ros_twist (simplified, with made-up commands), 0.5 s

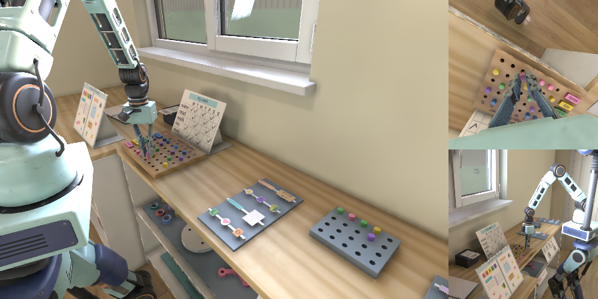R 250 396 832, 0 1 -100, -89 46 1, 14. Base. Camera 204 -481 1281, 33 82 -48, 92 -38 -2

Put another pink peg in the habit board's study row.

twist: {linear: {x: -0.002, y: -0.004, z: -0.027}, angular: {x: -0.02, y: -0.02, z: 0.00}}
gripper: {position: 0.008}
cmd_vel: {linear: {x: 0.000, y: 0.000}, angular: {z: 0.000}}
